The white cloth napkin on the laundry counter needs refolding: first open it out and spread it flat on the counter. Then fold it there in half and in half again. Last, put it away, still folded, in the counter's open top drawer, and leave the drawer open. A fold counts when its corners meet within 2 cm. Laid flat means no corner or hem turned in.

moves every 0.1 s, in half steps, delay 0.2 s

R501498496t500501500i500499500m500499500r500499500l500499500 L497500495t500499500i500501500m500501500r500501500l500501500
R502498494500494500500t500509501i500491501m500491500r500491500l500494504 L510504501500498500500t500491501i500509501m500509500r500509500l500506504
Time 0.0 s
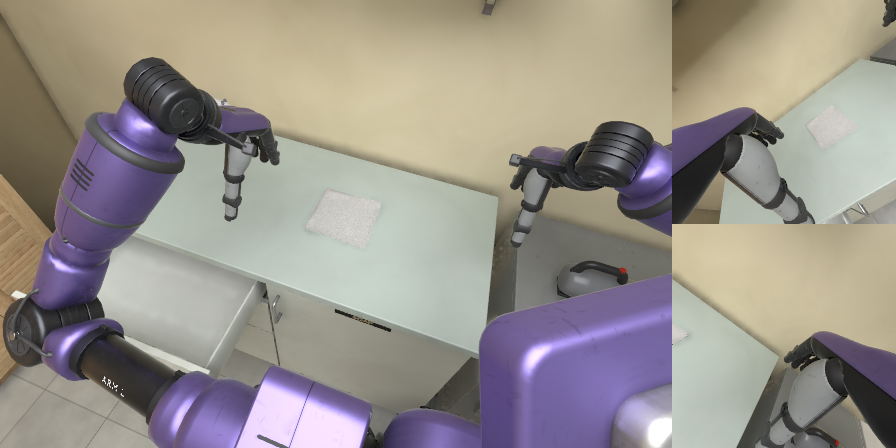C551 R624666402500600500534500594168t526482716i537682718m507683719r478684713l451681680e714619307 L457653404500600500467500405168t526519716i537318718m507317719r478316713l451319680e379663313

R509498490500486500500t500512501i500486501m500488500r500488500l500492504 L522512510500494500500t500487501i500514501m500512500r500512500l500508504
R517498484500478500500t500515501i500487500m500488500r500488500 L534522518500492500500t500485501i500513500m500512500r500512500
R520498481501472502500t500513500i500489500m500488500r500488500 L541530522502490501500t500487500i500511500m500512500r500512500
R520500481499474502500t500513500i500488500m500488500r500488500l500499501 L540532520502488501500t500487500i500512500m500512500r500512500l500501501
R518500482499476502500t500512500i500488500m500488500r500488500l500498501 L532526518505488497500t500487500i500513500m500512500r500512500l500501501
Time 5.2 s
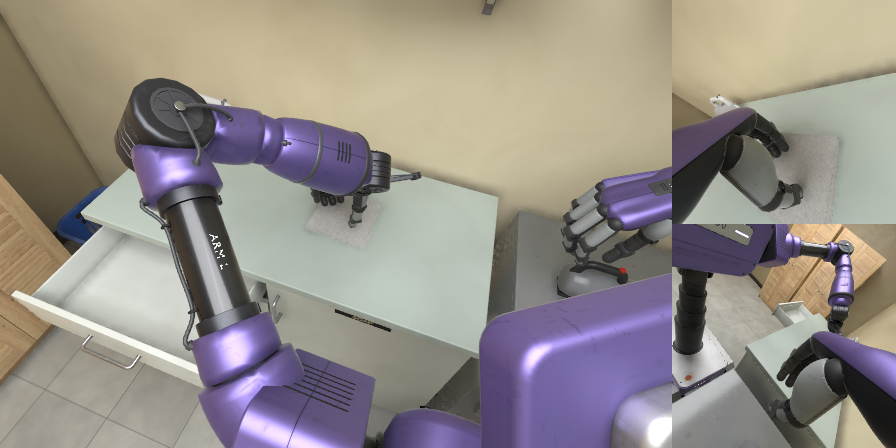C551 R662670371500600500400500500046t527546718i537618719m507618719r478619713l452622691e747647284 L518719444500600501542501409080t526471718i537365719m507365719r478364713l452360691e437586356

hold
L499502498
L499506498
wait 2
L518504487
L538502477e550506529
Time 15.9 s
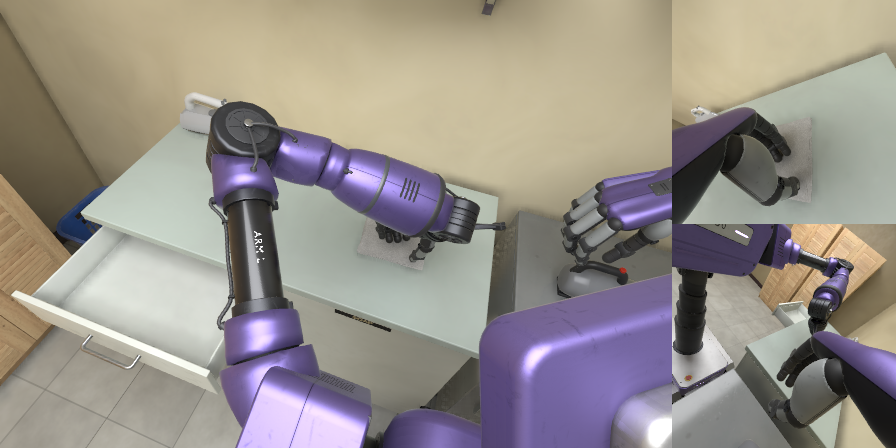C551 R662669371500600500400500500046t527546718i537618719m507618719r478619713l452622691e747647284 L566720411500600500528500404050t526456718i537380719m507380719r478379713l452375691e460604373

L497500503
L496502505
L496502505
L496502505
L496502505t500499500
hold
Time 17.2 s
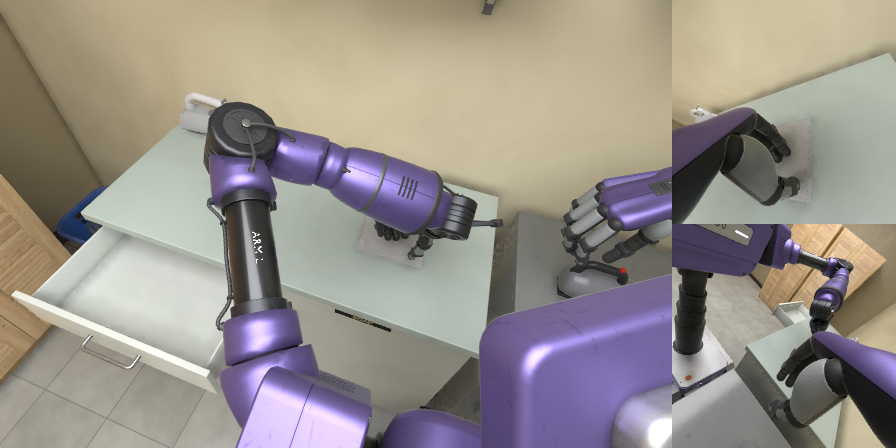C551 R662669371500600500400500500046t527546718i537618719m507618719r478619713l452622691e747647284 L565720413500600500528500404050t526456718i536380719m506380719r478379713l452375691e459604373

Lm501500500
Li501500500
hold
L498500499t501500500
L498500501
L497500503
L496500505
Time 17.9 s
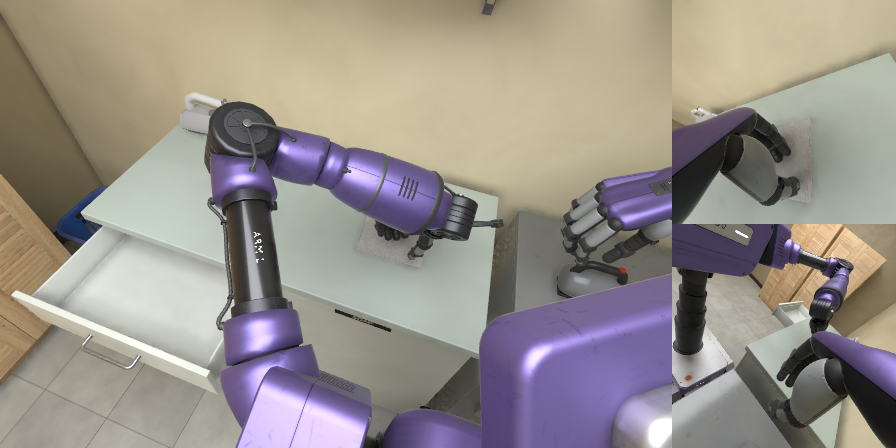C551 R662669371500600500400500500046t527546718i537618719m507618719r478619713l452622691e747647284 L565720413499600500528501404050t526456718i537379719m507380719r478379713l452375691e459604373

L496500505
L496500505i500501500
L499500504
L499500504
L497500503
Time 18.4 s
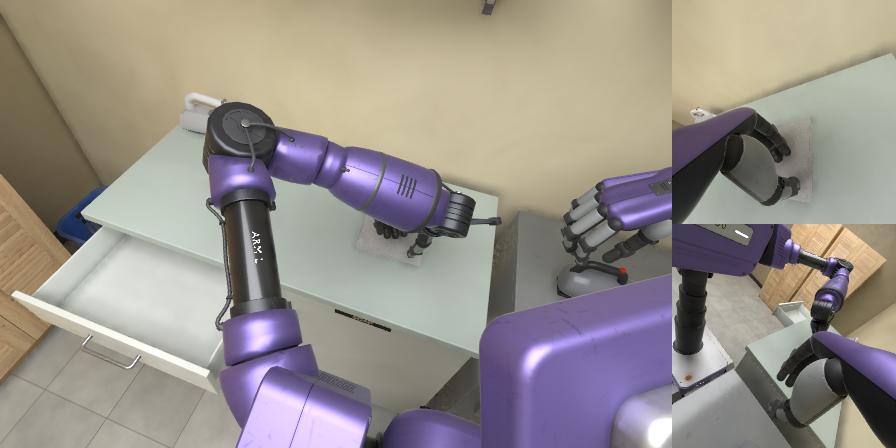C551 R662669371500600500400500500046t527546718i537618719m507618719r478619713l452622691e747647284 L564720415500600500528500404050t527456718i537380719m507380719r478379713l452375691e459604373

L496500505e508518509
L496500505e508518509
L496500505t499500500e508518509
L497500503i500499500e512514508
L497500503
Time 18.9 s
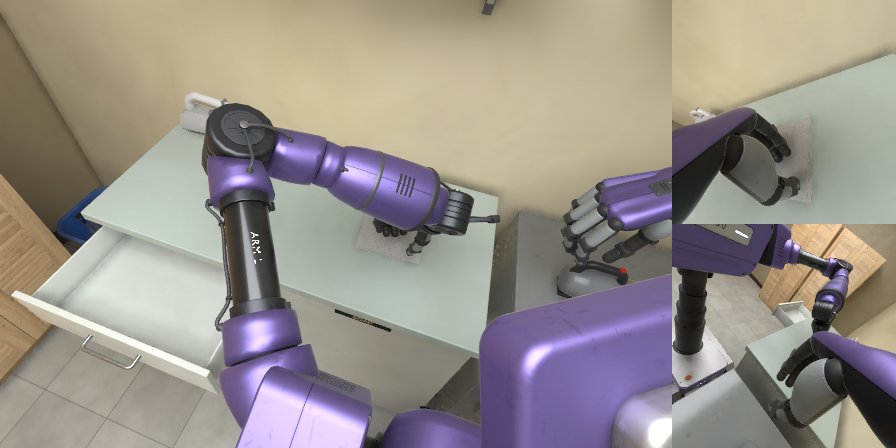C551 R662669371500600500400500500046t527546718i537618719m507618719r478619713l452622691e747647284 L564720417499600500528501404050t527456718i537381719m507380719r478379713l452375691e458605373

L497500503
L497500503
L498500501
hold
Lt500499500
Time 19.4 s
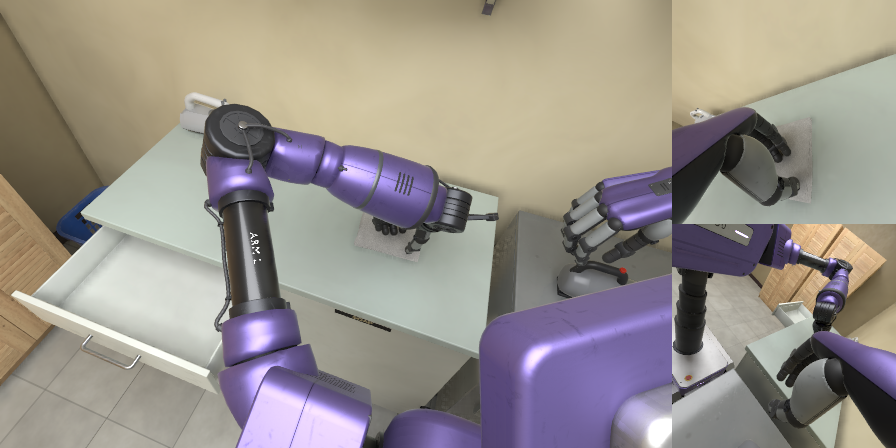C551 R662669371500600500400500500046t527546718i537618719m507618719r478619713l452622691e747647284 L563720419499600500528501404050t526457718i537380719m507380719r478379713l452375691e458605373

hold
hold
hold
L499500498502500501500t501500500
hold
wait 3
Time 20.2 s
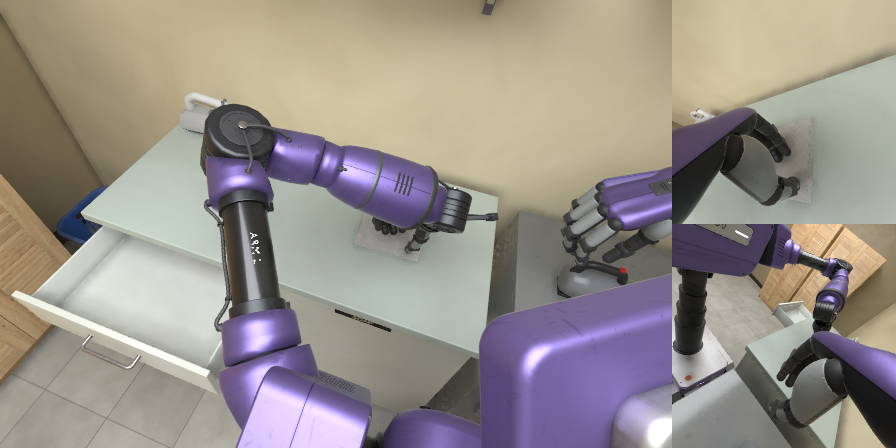C551 R662669371500600500400500500046t527546718i537618719m507618719r478619713l452622691e747647284 L563720419499600501528501404050t526456718i537380719m507380719r478379713l452375691e458605373

hold
Lt500504500i500496500m500496500r500496500l500496500
Lt500505500
Lt500505500
Lt501504500
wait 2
Lt500502501
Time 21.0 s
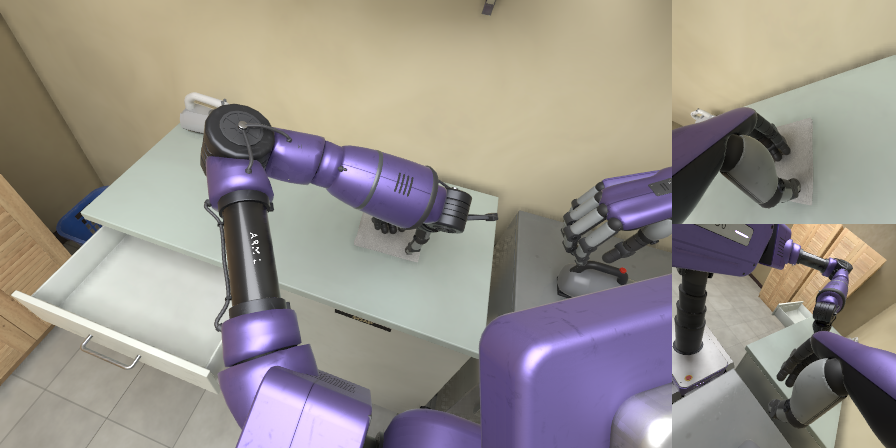C551 R662669371500600500400500500046t527546718i537618719m507618719r478619713l452622691e747647284 L563720419499600501528501404058t526461717i537376719m507376719r478375713l452371691e458605373

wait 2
Lt500495500i500505500m500505500r500505500l500504500
Lt500494500
Li500505500m500505500r500505500l500504500
L501500498t500495500i500505500m500505500r500505500l500505500
Lt500495500m500505500r500505500l500505500
Lt500495500i500505500m500505500r500505500l500505500
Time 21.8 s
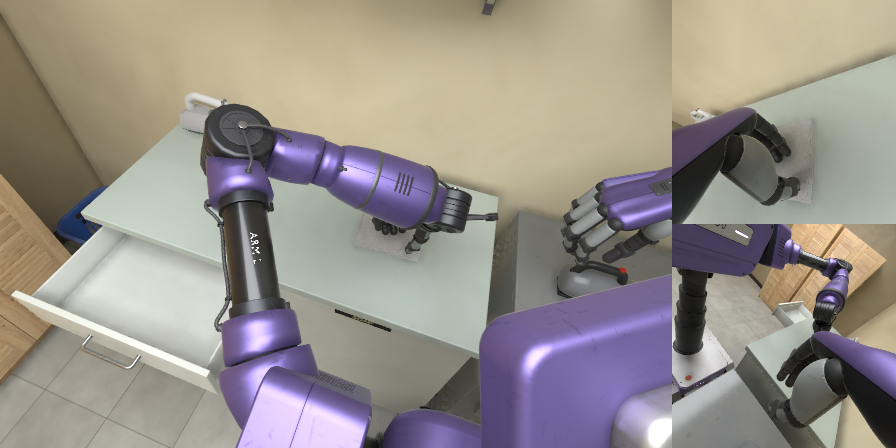C551 R662669371500600500400500500046t527546718i537618719m507618719r478619713l452622691e747647284 L563720419499600501528501404049t526457718i537381719m507381719r478380713l452375691e458605373

L499500498t500495500i500505500m500505500r500505500l500505500
Lt500494500i500505500m500505500r500505500l500505500
Lt500494500i500505500m500505500r500505500l500505500
Lt500494500i500505500m500505500r500505500l500505500
Lt500494500i500505500m500505500r500505500l500506500
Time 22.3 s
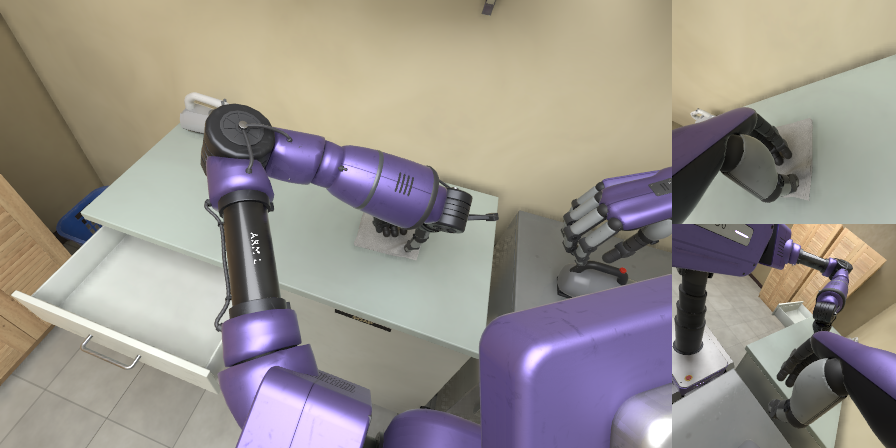C551 R662669371500600500400500500046t527546718i537618719m507618719r478619713l452622691e747647284 L563720419499600501528501404034t526450718i537389719m507390719r478388713l452384691e458605373

Lt500494500i500505500m500505500r500505500l500506500
Lt500494500i500505500m500505500r500505500l500506500
Lt500494500i500505500m500506500r500505500l500506500
Lt500494500i500506500m500506500r500505500l500506500
Lt500494500i500506500m500506500r500505500l500506500
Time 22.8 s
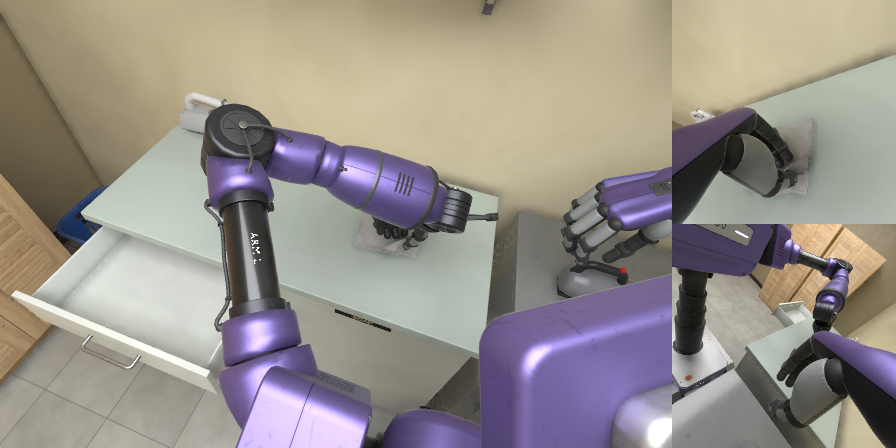C551 R662669371500600500400500500046t527546718i537618719m507618719r478619713l452622691e747647284 L563720419499600501528501404018t526441718i537396720m507398720r478396713l452393691e458605373

Lt500494500i500506500m500506500r500505500l500506500
Lt500494499i500506499m500506499r500505500l500506500
Lt500493499i500507499m500506499r500505500l500506500
Lt500494500i500506500m500506500r500505500l500506500
Lt500499500i500505500r500505500
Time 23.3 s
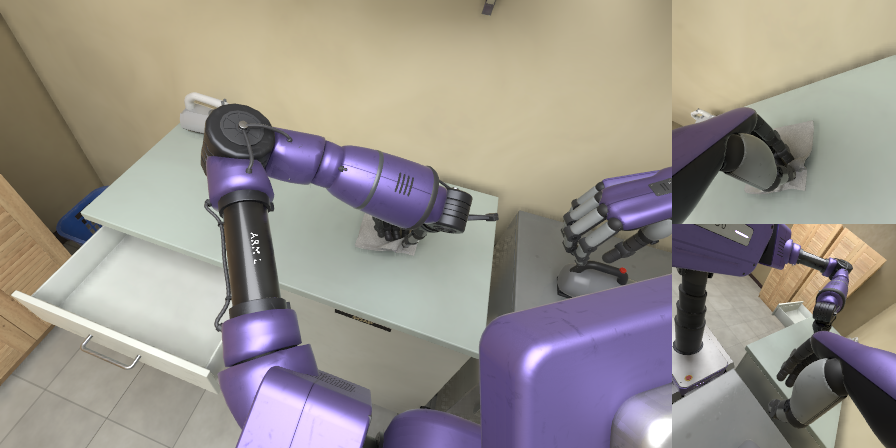C551 R662669371500600500400500500046t527546718i537618719m507618719r478619713l452622691e747647284 L563720419499600501528501404000t526432718i537405720m507407720r478404713l452403691e458605373

Lt501493498i499505499m500502499r500504500
Lt502481494i499511496m500505497
Lt503472490i498515494m500507496
Lt504469489i498517493m500508496
hold
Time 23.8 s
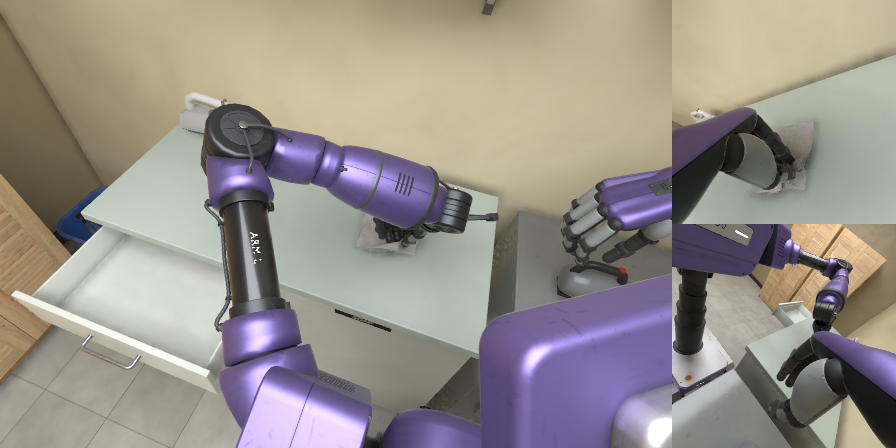C551 R662669371500600500400500500046t527546718i537618719m507618719r478619713l452622691e747647284 L563720419499600501528501404000t526431719i537408721m507411719r478412713l452409691e458605373

hold
Lt504470489
hold
L499498498
L499492498
L499486498
L501480498
L501474498
L501472498
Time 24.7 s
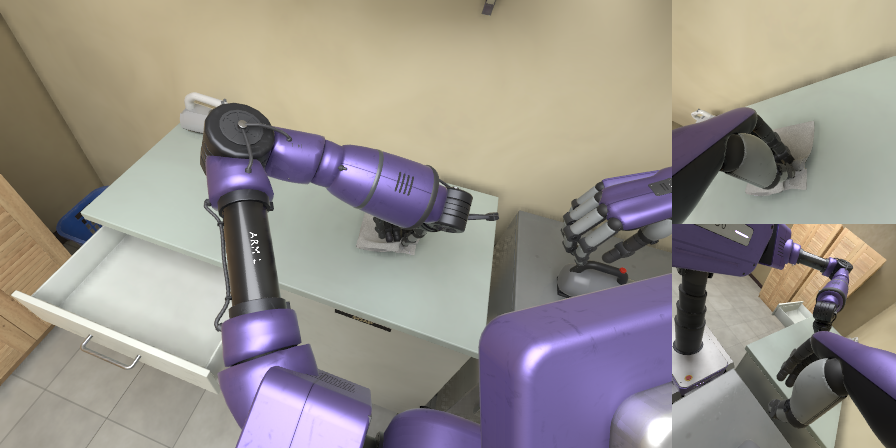C551 R662670371500600500400500500046t527546718i537618719m507618719r478619713l452622691e747647284 L563719419499600501528501404000t525430718i536407721m506411719r478412713l452409691e457605372

L499470498
L499470498
L501474498e509504505
L501484498e508514509
Le512514510
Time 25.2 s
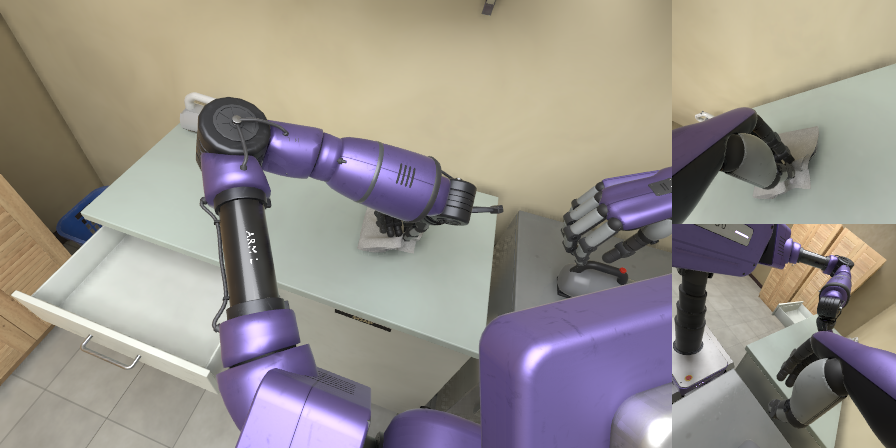C551 R662669371500600500400500500046t527546718i537618719m507618719r478619713l452622691e747647284 L563712419499600501528502404000t525430718i536407721m506411719r478412713l452409691e456601371

hold
hold
hold
hold
L502502484
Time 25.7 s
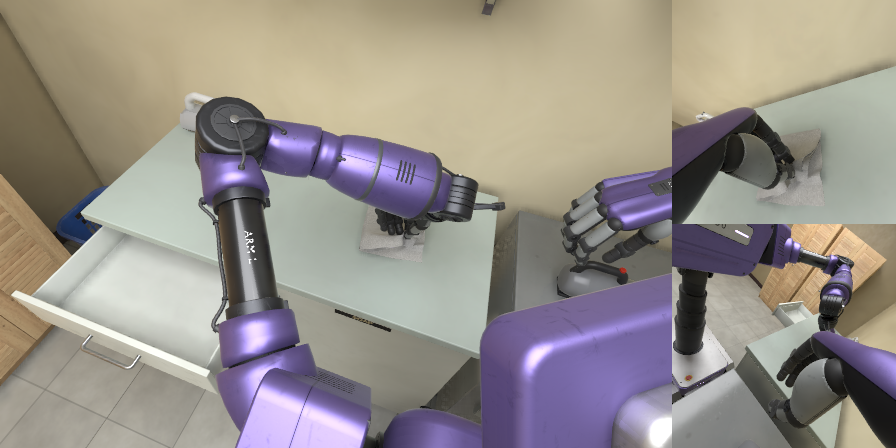C551 R662670371500600500400500500046t527546718i537618719m507618719r478619713l452622691e747647284 L563710419499600501528501404000t525430718i536407721m506411719r478412713l452409691e456601371

L509508469
L511514462
L510516463
L507518475
L503520488
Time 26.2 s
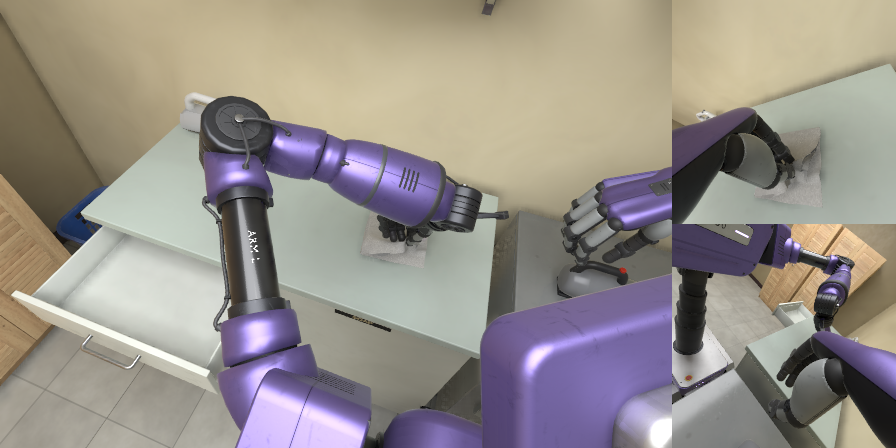C551 R662669371500600500400500500046t527546718i537618719m507618719r478619713l452622691e747647284 L565712413500600502528502404000t525430718i536407721m506411719r478412713l452409691e458601371

L498520499
L496520505
L496516507
L496512505
L497508503e505524510
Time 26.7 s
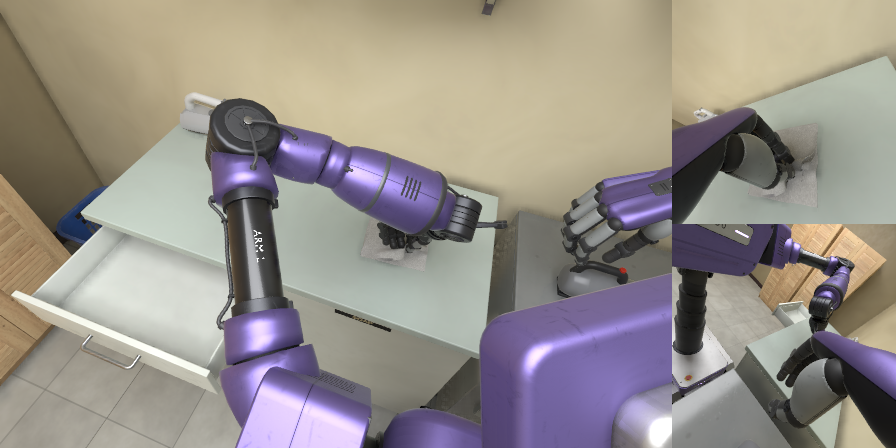C551 R662669371500600500400500500046t527546718i537618719m507618719r478619713l452622691e747647284 L565718412499600501528501404000t525430718i536407721m506411719r478412713l452409691e460603373

L498504501
L498502499
hold
hold
hold
Lt504471490i499517494l500499500
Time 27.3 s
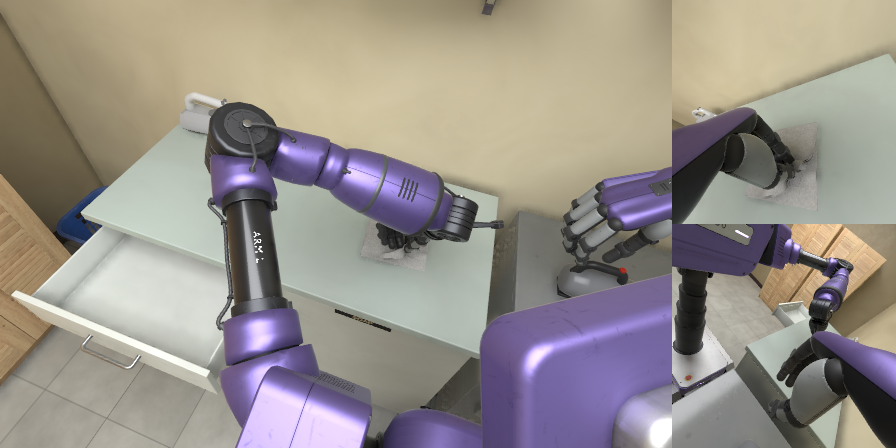C551 R662669371500600500400500500046t527546718i537618719m507618719r478619713l452622691e747647284 L565720413499600501528501404000t525430718i536407721m506411719r478412713l452409691e460605373

Lt503484494i500507497m501498499r499492501l499492501
Lt501509499i500485501m501487500r500484500l498478501
Lt501524499i500475499m500466503r500465502l500477500
Lt500530500i499477500m500472501r500475500l501483499
Lt500520500i500479498m500485499l502488499
Lt500507500m500494498r500498498l500490499
hold
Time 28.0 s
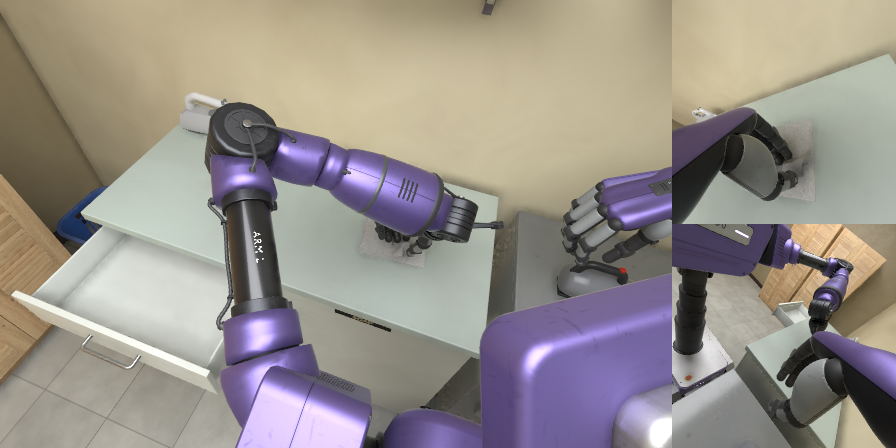C551 R662669371500600500400500500046t527546718i537618719m507618719r478619713l452622691e747647284 L565720413499600502528502404040t526450717i537385720m507383721r478380714l451384692e460605373

Li500501501m500499500
Lt500498500i500497501m500499500r500501500l500501500
Lt500494499i500499500m500501500
Lt501490499i500501500m500502500
Lt501489498i500504499
